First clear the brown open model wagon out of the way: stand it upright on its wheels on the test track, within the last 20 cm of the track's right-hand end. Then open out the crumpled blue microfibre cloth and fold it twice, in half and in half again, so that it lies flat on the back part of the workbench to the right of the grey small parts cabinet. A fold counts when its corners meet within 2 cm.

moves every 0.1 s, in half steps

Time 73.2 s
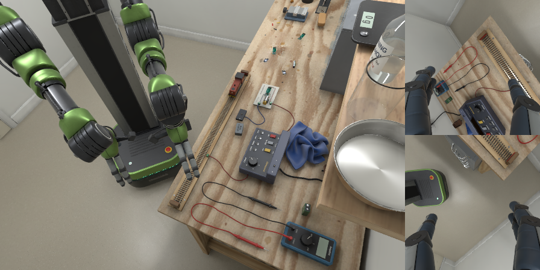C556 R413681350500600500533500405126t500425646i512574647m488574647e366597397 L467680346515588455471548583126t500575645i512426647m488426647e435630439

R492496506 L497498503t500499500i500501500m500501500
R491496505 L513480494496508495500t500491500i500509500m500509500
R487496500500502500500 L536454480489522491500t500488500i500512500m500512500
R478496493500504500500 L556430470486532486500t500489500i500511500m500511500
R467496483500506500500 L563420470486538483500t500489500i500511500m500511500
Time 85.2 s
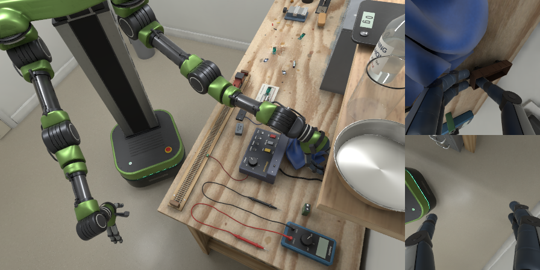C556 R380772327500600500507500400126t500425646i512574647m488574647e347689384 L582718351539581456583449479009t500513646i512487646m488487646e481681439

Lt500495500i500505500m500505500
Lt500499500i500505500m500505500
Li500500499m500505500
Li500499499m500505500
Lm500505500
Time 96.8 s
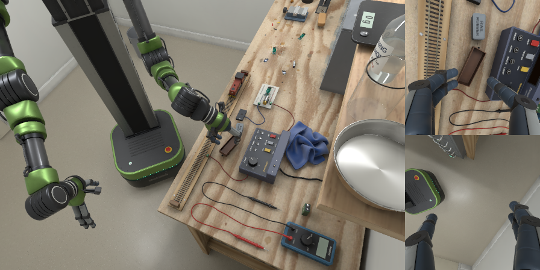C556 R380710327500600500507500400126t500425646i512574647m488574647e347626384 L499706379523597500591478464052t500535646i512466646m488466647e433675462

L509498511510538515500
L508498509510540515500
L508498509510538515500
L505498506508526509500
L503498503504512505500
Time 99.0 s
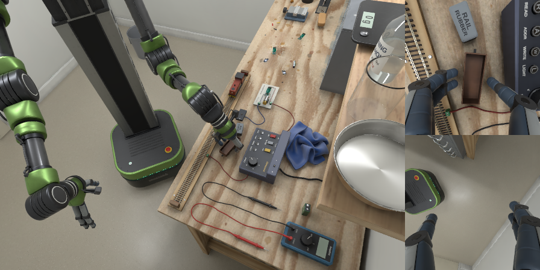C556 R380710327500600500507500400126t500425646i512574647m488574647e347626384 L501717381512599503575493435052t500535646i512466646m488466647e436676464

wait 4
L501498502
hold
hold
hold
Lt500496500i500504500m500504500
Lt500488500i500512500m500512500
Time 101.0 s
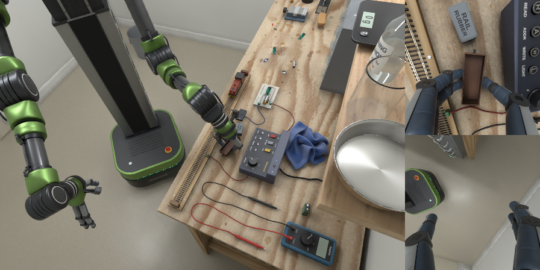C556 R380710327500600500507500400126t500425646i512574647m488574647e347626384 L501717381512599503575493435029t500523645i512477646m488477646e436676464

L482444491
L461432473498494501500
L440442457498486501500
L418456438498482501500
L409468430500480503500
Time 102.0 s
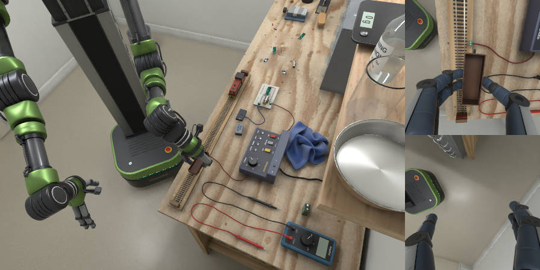C556 R380710327500600500507500400126t500425646i512574647m488574647e347626384 L471705356509599504587494452029t500523645i512477646m488477646e429667445

L436524447498490501500
L459532464
L475534480
L489524493
L496510498
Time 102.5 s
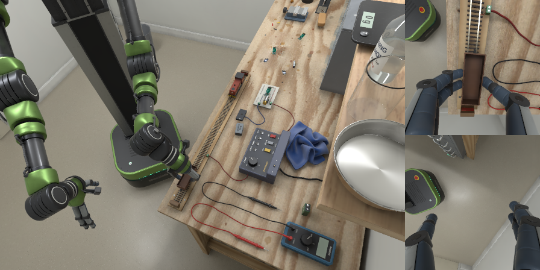C556 R380711327500600500507500400126t500425646i512574647m488574647e347626384 L461712347509600504589494455029t500523645i512477646m488477646e425662439

hold
hold
hold
L498500501502498499500
L497502503503498497500
L497504503
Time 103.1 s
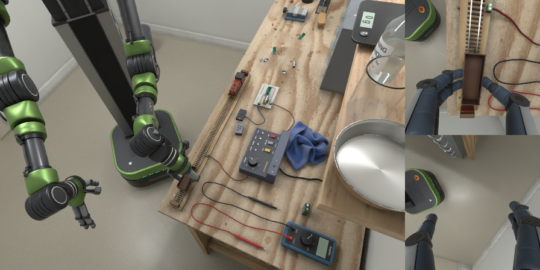C556 R380711327500600500507500400126t500425646i512574647m488574647e347626384 L461713347509599505590494456029t500523645i512477646m488477646e425662438

L497504503503500497500
L497502503503500497500
L497502503
L500504503
L500504503
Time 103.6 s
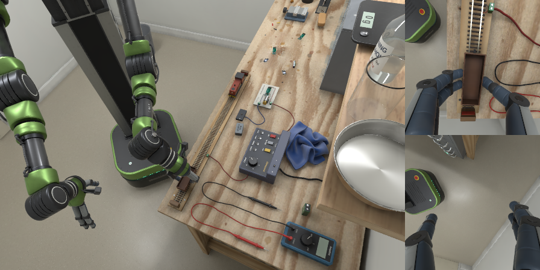C556 R380711327500600500507500400126t500425646i512574647m488574647e347626384 L461714347511599507590493456029t500523645i512477646m488477646e425661437

L500502503
hold
hold
hold
hold
L500500503
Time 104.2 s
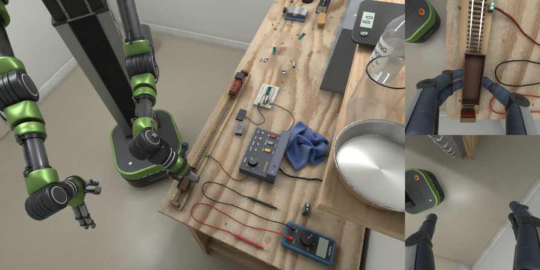C556 R380710327500600500507500400126t500425646i512574647m488574647e347626384 L461714347511599507590493456029t500523645i512477646m488477646e425661437

hold
hold
Lt500497499i500503499m500503499
Lt500501500i500501500m500501500
Lt500502500i500498500m500498500
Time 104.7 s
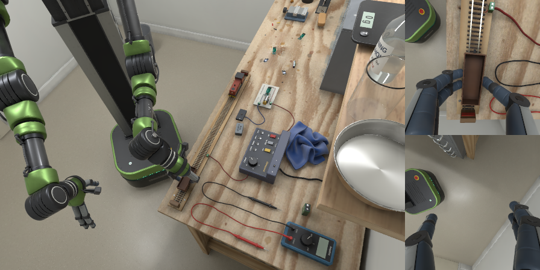C556 R380710327500600500507500400126t500425646i512574647m488574647e347626384 L461714347511599507590493456030t500524645i512477646m488477646e425661437

L500500503t500503500i500497500m500497500
Lt500503500i500496500m500496500
Lt500506500i500494500m500494500
hold
hold
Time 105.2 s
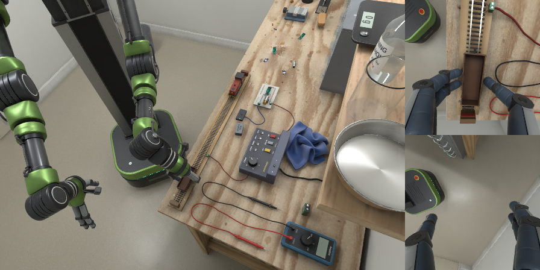C556 R380710327500600500507500400126t500425646i512574647m488574647e347626384 L461715347511599507590493456042t500530645i512471647m488471647e425661437

Lt500502501
hold
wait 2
L500474503
L504446505
L515418511
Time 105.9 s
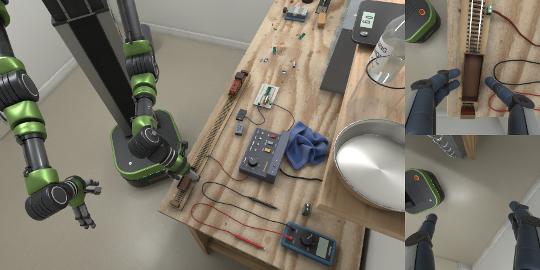C556 R380711327500600500507500400126t500425646i512574647m488574647e347626384 L461712347511599506590493456045t500532646i512469647m488469647e425661437

L528406518500498500500t500495500i500504500m500504500
L552410530496490501500t500497499i500502500m500502500
L571422540493480501500t500493498i500505499m500505499
L588438548491472502500t500498500i500501500m500501500
L597444552490470503500t500496500i500503500m500503500
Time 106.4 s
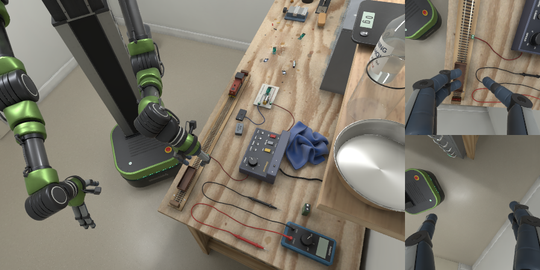C556 R380710327500600500507500400126t500425646i512574647m488574647e347626384 L473692354510599503594492466036t500526645i512473646m488473646e430662439

L602446552488470502500t500501501i500501501m500501501
L602446552488470502500i500501500m500501500
L601448554488468502500
L601448554488468502500
L601452554491470502500
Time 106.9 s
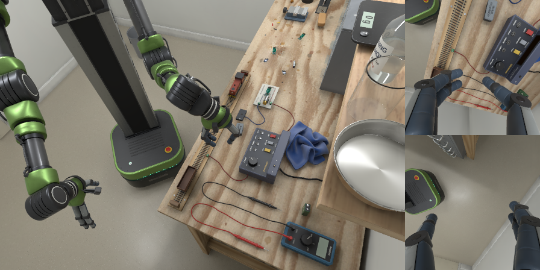C556 R380710327500600500507500400126t500425646i512574647m488574647e347626384 L497681365507600496599493490036t500527646i512474646m488474646e441661442

L604454554493472504500
L604458554494474505500
L605460555492474506500
L605460555492476506500
L605460555495476507500
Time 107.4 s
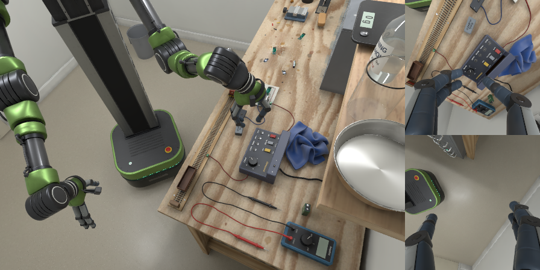C556 R380711327500600500507500400126t500425646i512574647m488574647e347626384 L521672377504600491599497511036t500527646i512474646m488474646e455655443

L605460555495474507500
L605460555495474507500
L605462555492474506500
L603462557494476505500
L602460555494476505500
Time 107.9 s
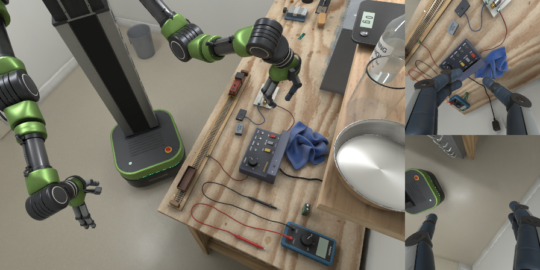C556 R380710327500600500507500400126t500425646i512574647m488574647e347626384 L545664389500599487595504531036t500527646i512474646m488474646e471644445

L602460555494474505500
L604460554492474506500
L597462552494476505500
L566472538495484504500
hold
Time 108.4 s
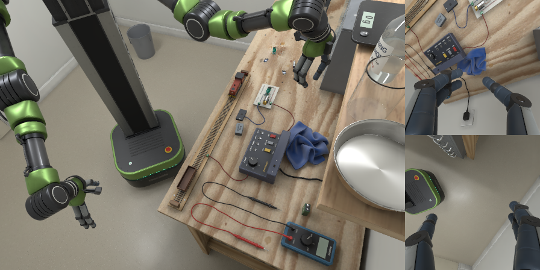C556 R380710327500600500507500400126t500425646i512574647m488574647e347626384 L568656400497598483587511547036t500527646i512474646m488474646e486627449

hold
hold
hold
hold
hold
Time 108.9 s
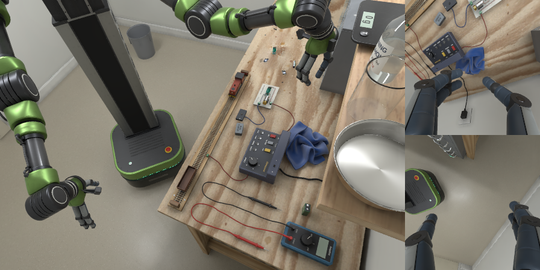C556 R380711327500600500507500400126t500425646i512574647m488574647e347626384 L568655401498598482587511548036t500527646i512474646m488474646e487626449

L497496503
L494496502
hold
hold
L496496501
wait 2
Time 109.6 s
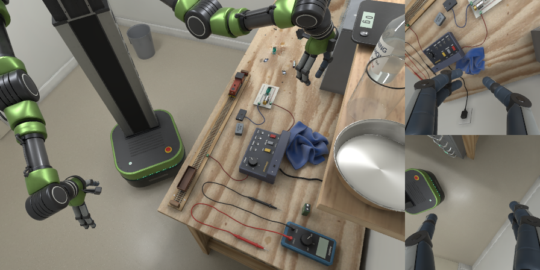C556 R380710327500600500507500400126t500425646i512574647m488574647e347626384 L568655401498598482587511548036t500527646i512474646m488474646e487626449

R495498507 L497500503
R495506507e500514503 L497508503e500502497
R494518508e500528503 L497520503e500514497
R494532508e500542503 L496532501e502528496
R495542507e503536497 L496542501e500538497
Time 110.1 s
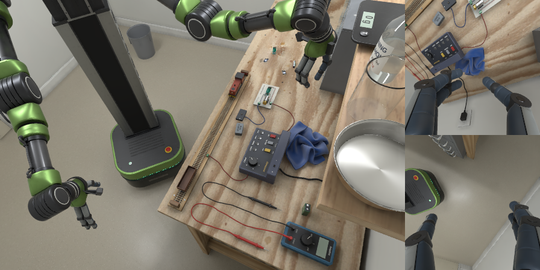C556 R380714327500600500507500400126t500425646i512574647m488574647e347631384 L568659401498598482587511548036t500527646i512474646m488474646e487630449

R497554505e503534495 L496554501e500546497
R497560505e503536495 L497560503e499550498
R495558507e503544497 L497560503e499552498
R495552507e500552500 L497552503e500548497
R495550507e500554500 L497552503e500548497
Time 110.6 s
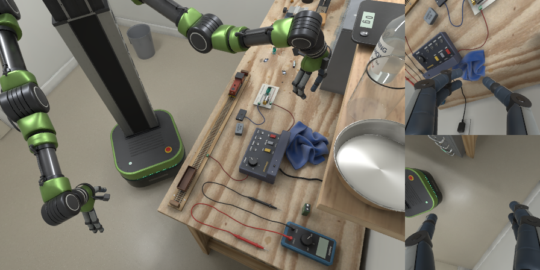C556 R380727327500600500507500400126t500425646i512574647m488574647e347640383 L568672401498598482587511548036t500527646i512474646m488474646e486642450

R495550507e500556500 L496550501e500548497
R497550505e500556500 L496550501e500548497
R497548505e501556502 L496548501e500546497
R497552505e500554500 L497552503e500548497
R495550507e500554500 L497552503e500548497
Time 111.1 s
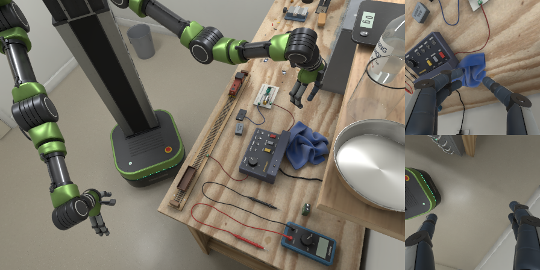C556 R380740327500600500507500400126t500425646i512574647m488574647e347653383 L568684401498598482587511548036t500527646i512474646m488474646e486654449

R494552505e500554500 L497552503e500548497
R495550504e500556500 L497550503e500548497
R497552505e500556500 L496550501e500548497
R497552505e501554502 L496552501e500548497
R497550505e501554502 L496552501e500548497
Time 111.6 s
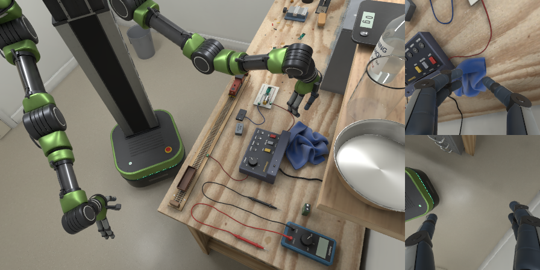C556 R380751327500600500507500400126t500425646i512574647m488574647e347665383 L568696401498598482587511548036t500527646i512474646m488474646e486667449

R497544505e500558503 L497546503e502546496
R497534505e497564505 L497536503e502538496
R495524507e498548504 L497522503e502524496
Re500522503
hold
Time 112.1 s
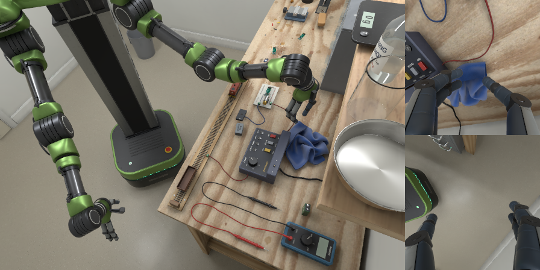C556 R380760327500600500507500400126t500425646i512574647m488574647e347677384 L568705401498598482587511548036t500527646i512474646m488474646e487676449

hold
hold
hold
L521522490
L543542479502498499500
L541556481
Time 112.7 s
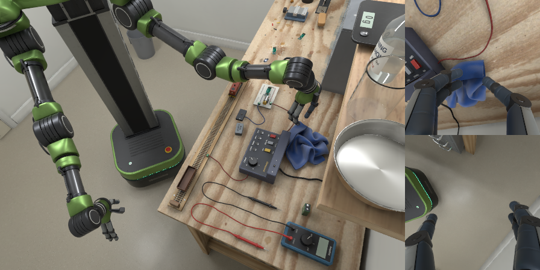C556 R380760327500600500507500400126t500425646i512574647m488574647e347677384 L572708399498598483587511548036t500527646i512474646m488474646e488671449

L524558488
L507550496
L500536500
L497520503
hold
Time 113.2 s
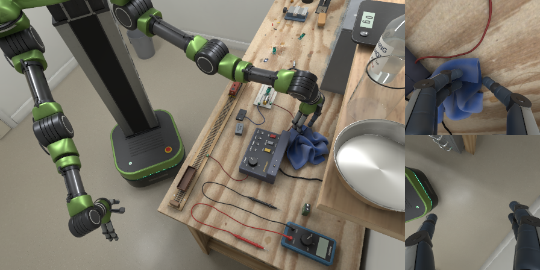C556 R380760327500600500507500400126t500425646i512574647m488574647e347677384 L575719397498599483587510549036t500527646i512474646m488474646e490665448

hold
hold
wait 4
Lt500495500i500505500m500505500
hold
Lt500495500
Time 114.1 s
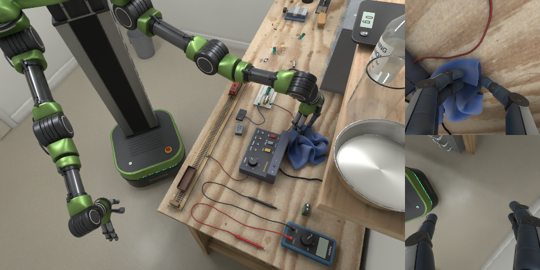C556 R380760327500600500507500400126t500425646i512574647m488574647e347677384 L575719397498599483587510549029t500523646i512477646m488478646e490665448

L495498504t500495500i500505500m500505500
Lt500495500i500505500m500505500
Lt500495500
Lt500495500i500505500m500505500
Lt500495500i500505500m500505500
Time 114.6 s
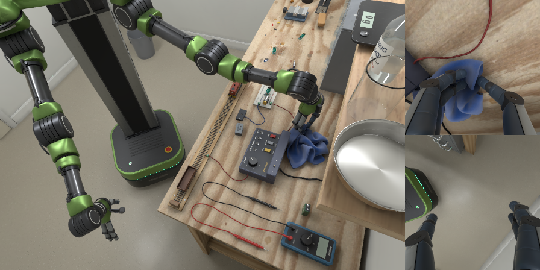C556 R380760327500600500507500400126t500425646i512574647m488574647e347677384 L575719397498599483587510549016t500516646i512482647m488483647e490666448

Lt500495500i500505500m500505500
Lt500495500i500505500m500505500
Lt500495500i500505500m500505500
Lt500494500i500505500m500505500
Lt500494500i500505500m500506500
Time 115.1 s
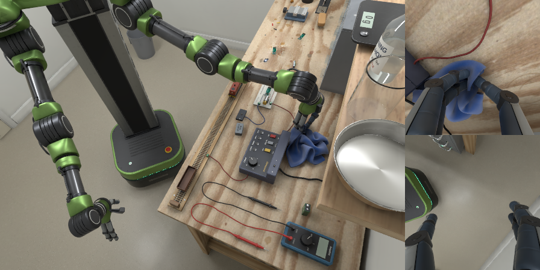C556 R380760327500600500507500400126t500425646i512574647m488574647e347677384 L575719397498599483587510549005t500510646i512487647m488488647e490666448

Lt500493500i500506500m500506500
Lt500492499i500506500m500507499
Lt500497498i500507499m500509498
Lt500493497i500505498m500507497
Lt500487494i500508496m500511495
Lt500482492i500511495m500513494
Lt500481491i500512495m500514494
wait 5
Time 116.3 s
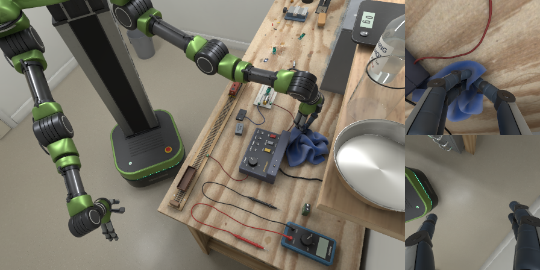C556 R380760327500600500507500400126t500425646i512574647m488574647e347677384 L575719397498599483587510549000t500507647i512490647m488490648e490665448

hold
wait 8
L491472518
L487444534
L486422549
L488414557
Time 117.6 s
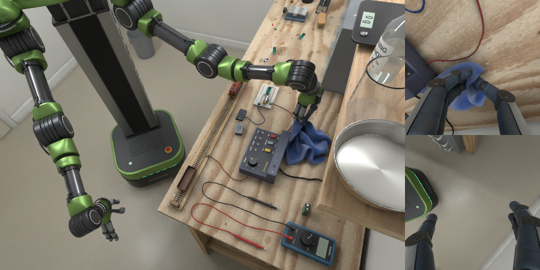C556 R380760327500600500507500400126t500425646i512574647m488574647e347677384 L574710403499599483587510549000t500507647i512490647m488490648e489672450

L493412569
L500412577
L503422584
L504434588501500502500
L504458591507492502500
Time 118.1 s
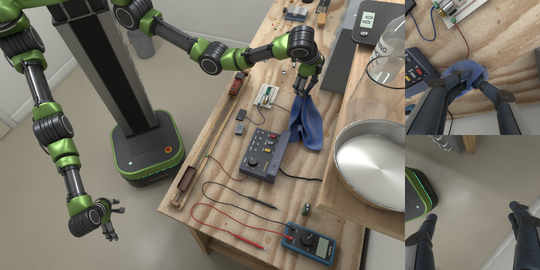C556 R380760327500600500507500400126t500425646i512574647m488574647e347677384 L575693421499599483587510549000t500507647i512490647m488490648e492675457

L505484593511484501500
L505514593518476500500
L508538593521472500500
L510556586521472500500
L512562576518474500500
